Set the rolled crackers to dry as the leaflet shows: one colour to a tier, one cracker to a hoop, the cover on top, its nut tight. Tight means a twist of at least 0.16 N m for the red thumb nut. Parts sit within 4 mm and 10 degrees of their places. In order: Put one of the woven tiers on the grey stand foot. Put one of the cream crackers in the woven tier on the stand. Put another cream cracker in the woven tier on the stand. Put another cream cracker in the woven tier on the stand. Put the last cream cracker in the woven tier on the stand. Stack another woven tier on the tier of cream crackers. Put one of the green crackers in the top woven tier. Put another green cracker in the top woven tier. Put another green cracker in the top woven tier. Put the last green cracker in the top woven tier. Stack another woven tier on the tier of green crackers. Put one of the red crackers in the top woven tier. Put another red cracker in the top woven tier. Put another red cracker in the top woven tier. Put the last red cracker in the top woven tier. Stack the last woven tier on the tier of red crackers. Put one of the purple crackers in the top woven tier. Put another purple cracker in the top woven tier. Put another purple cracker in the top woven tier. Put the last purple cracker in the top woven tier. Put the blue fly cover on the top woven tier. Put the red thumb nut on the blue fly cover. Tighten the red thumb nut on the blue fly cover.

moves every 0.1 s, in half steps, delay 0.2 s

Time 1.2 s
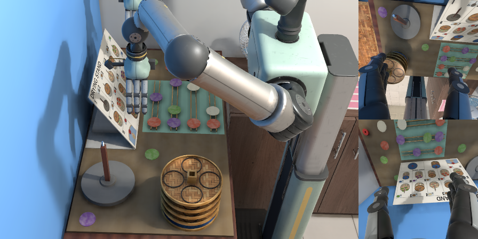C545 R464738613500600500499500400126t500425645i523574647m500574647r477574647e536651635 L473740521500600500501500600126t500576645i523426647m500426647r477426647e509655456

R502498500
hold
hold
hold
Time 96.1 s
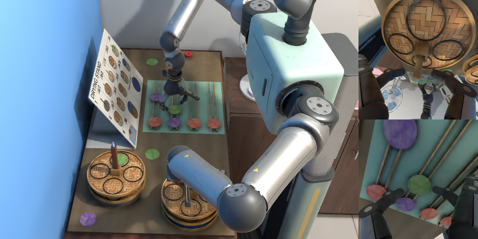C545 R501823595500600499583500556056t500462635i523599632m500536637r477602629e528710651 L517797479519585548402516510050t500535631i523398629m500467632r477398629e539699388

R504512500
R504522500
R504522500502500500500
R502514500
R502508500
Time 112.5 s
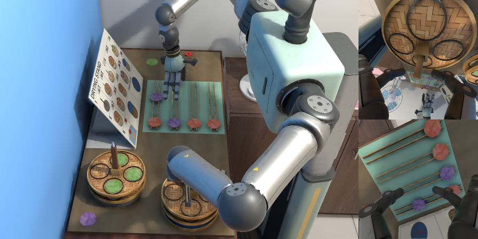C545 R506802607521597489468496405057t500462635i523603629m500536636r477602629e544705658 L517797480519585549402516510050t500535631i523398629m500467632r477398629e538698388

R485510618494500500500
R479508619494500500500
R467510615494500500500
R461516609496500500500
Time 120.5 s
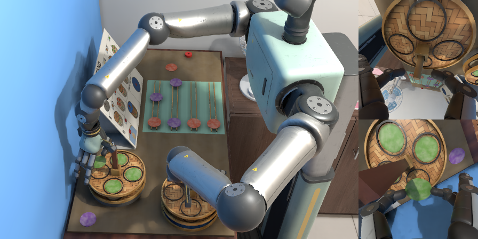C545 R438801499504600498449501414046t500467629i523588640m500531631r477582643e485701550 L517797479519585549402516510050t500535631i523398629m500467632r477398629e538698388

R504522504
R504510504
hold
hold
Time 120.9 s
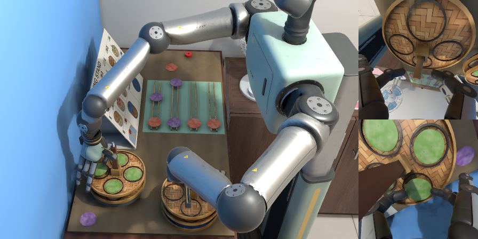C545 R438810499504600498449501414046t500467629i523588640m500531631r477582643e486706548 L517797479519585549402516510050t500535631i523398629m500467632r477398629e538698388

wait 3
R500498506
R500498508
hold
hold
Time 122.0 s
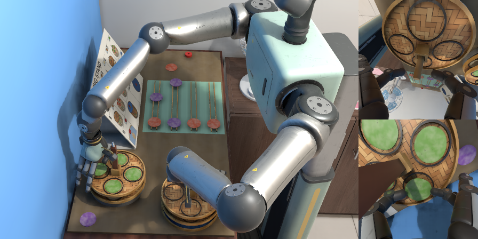C545 R438810500504600498449500414046t500467629i523588640m500531631r477582643e486707549 L517797479519585549402516510050t500535631i523398629m500467632r477398629e538698388

R502500504t500501500m500498500
R502498502t500500501m500500501
R504496502t500499501m500501501
R504494502
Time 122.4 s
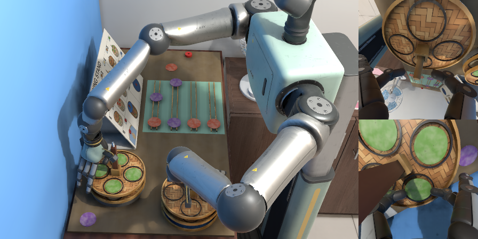C545 R438812500504600498449500414046t500467629i523588640m500531631r477582643e486708548 L517797479519585549402516510050t500535631i523398629m500467632r477398629e538698388

R504494504t500497503i500505496m500503503r500508496
R504490504t500496504i500509493m500504504r500513492
R502482504i500510492m500504504r500513491
R502474502i500509493r500512491
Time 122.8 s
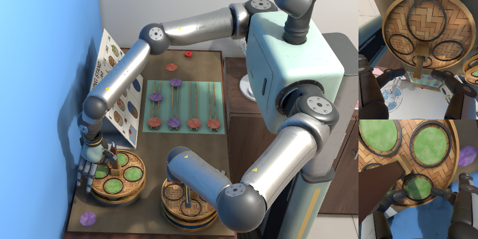C545 R438811499504600498449500414049t500466631i523589640m500533633r477584642e486707548 L517797479519585549402516510050t500535631i523398629m500467632r477398629e538698388

R502468502t500499501i500507495r500509493
R502464502r500506495
R504476504t500499500i500502498
hold
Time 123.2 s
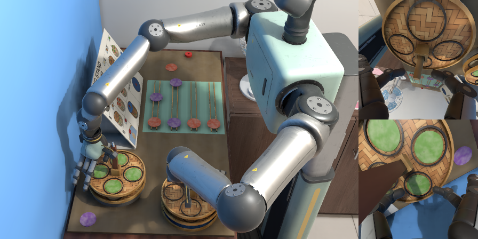C545 R438806499504600498449500414056t500463635i523600631m500537637r477599632e485704550 L517797479519585549402516510050t500535631i523398629m500467632r477398629e538698388

Rr500501499
R502500502
hold
R504496502 L502502502t500499499m500501500
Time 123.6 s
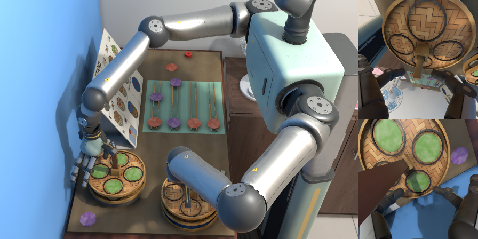C545 R438803499504600498449500414057t500462635i523602629m500537637r477602629e485702550 L517797479519585549402516510050t500535631i523398629m500467632r477398629e538698388

R504482504 L504516502500502500500m500501499
R504466504 L504532502500506500500t500498498m500502499
R504450504 L502538502t500499500
R504438504e502462502 L502534502t500498500i500502502m500504499r500502502
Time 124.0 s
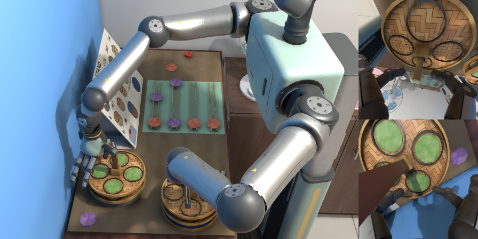C545 R438802499504600498449500414057t500462635i523602629m500537637r477602629e485702551 L517798479519585549402516511049t500534630i523398629m500468631r477398629e538699388

R504430504e504454502 L502524502t500498500i500500499m500502500r500500499
R506428508 L504516502t500495499m500505500
R513444530 L504508502t500492499m500505500r500499499
R522464555 L502504502t500491500m500506500
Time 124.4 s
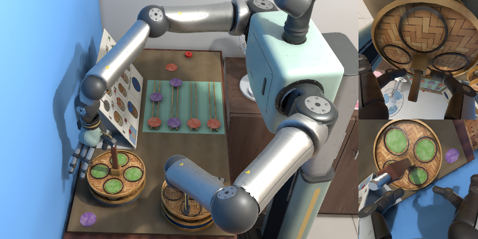C545 R438790499503600498449500414057t500462635i523602629m500537637r477602629e485693553 L517806479520585548402516513044t500532629i523399631m500471630r477398630e536703390

R532484585 L500502504t500490500m500508500
R539494605e497480610 Lt500491500
R543498613 L502500504t500498500i500496496m500505500
R545502611500496498500 Lt500504499m500502499
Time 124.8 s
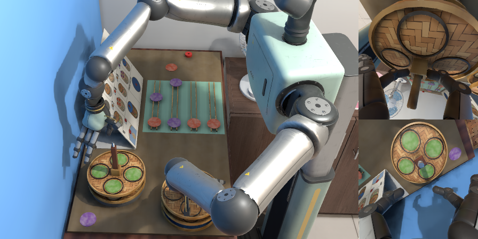C545 R442781510503600498449500414057t500462635i523602629m500537637r477602629e484686568 L518807479520585548402516513029t500524629i523402633m500477630r477400631e535704390

R543504601500482498500 Lt500502498i500499499m500506497r500501501
R539506599502470500500 L502498500i500502501r500504504
R537508605502462500500e528486585 L500494500t500497499i500504503m500506498r500506505
R537512611502458500500 L500488500i500503502r500506505
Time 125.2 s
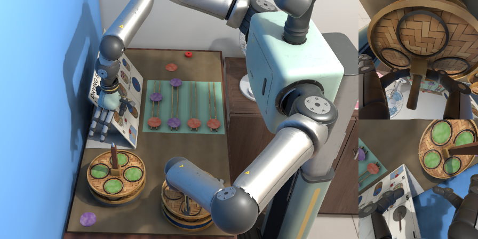C545 R451782533504600498454500411057t500462635i523602629m500537637r477602629e486683593 L518807479520585548402516513027t500524629i523402633m500479630r477400631e535704390

R537514615500456500500 L502480500t500496499i500501501m500504499r500505504
R539516617500454500500 L502476500m500505499
R535516613500456500500 L500470500i500498499
R533516611502456500500e552522583 L500464500r500502501
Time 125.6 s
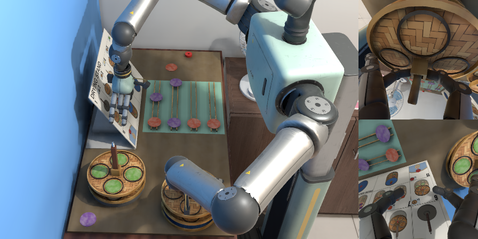C545 R459785557503600500483500401057t500462635i523602629m500537637r477602629e494681613 L518805479520585548402516513025t500524629i523410639m500481630r477406637e536703389

R531518611502456500500 L500458500
R531520613500456502500 L500454500
R529522613500456502500 L502450502i500501500m500506497r500503502
R533526617502456500500e574546570 L502448502r500504503
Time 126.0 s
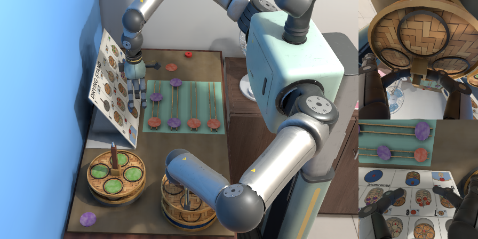C545 R466789581503600501516500401057t500462635i523602629m500537637r477602629e507686632 L517798479520585548402516513026t500524629i523409638m500480631r477409639e538699388

R533528617502456500500e578548564 L502450500i500502501
R535532613500454502500e579548554 L502454500i500505503r500501500
R533534609500454502500e577548546 L494460500500490500500i500506503r500498498
R535536607502456502500e573544534 L484464504500480500500r500498498
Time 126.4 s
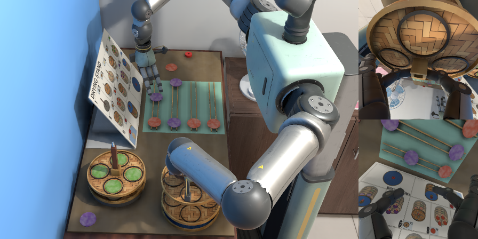C545 R472794606502600501547500412057t500462635i523602629m500537637r477602629e524694648 L517788479520585548402516512025t500523629i523410639m500481631r477412641e541694387

R537540605502456502500 L466462511500468500500i500504502r500502501
R539542603500456500500 L448458517502456500500r500505503e504486502
R541546601500456500500 L429452526502444500500
R543548601500454502500 L413446532500436500500
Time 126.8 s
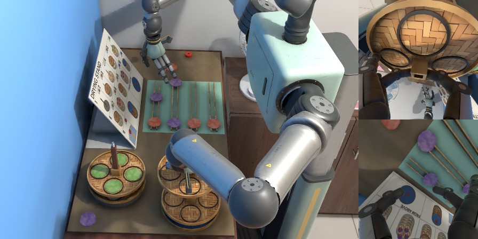C545 R479803630500600501574500432057t500462635i523602629m500537637r477602629e541704657 L513779481513586550401516498025t500523629i523416642m500481630r477412640e543691385

R545548599500454502500e544510511 L407442537500432500500
R545548593500458502500e530504507 L407442539500430500500
R536542577500468502500 L411454538500434502500
R532536561502478500500 L411470538500436502500
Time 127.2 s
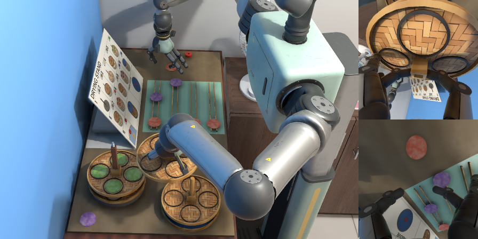C545 R489813652500600500592500461057t500462635i523602629m500537637r477602629e553708660 L494768488489585551412516455025t500523629i523418643m500481630r477416643e540686389

R525532543502488500500 L403490533500434500500
R517528528 L397506527500434500500e432490580
R512516514e494496500 L402514519500440502500e438494582
L418514510500450502500e450500573
